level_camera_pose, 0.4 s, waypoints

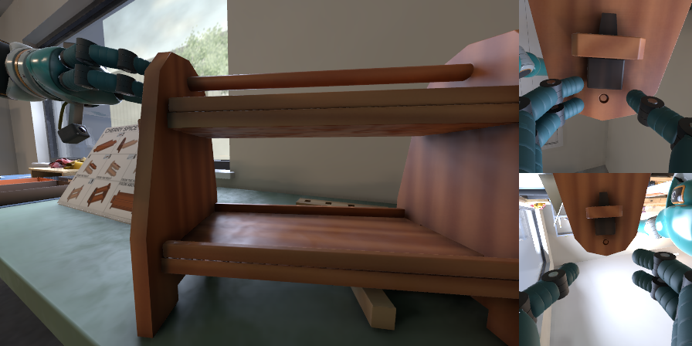R 358 -85 176, -99 7 10, -10 0 -100, 50, tips 0 -34 146, 12 33 147, -12 34 147. L -120 -80 225, 98 15 -10, 10 1 100, 40, tips 0 29 145, 12 -28 146, -12 -29 147. Base. Head 14 6. Camera 159, 0 10 99, 100 0 0
R590479294401507510490500400050t500500500i500500500m500500500 L470480306598515490510501600040t500500500i500500500m500500500 B500500500 E500500

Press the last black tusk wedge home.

R589479294401507510490500400051t500499500 L470479306599512490510501599042t500502500i500499500m500499500
